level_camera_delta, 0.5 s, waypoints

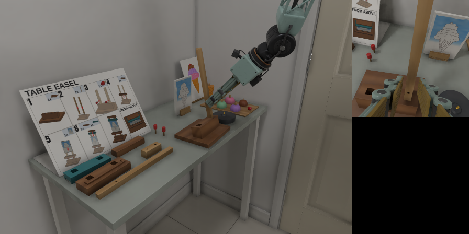R 152 341 992, -56 73 39, 57 0 82, 32. Camera 486, -1 39 92, 100 2 0

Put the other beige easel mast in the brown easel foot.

R508468466491508499500
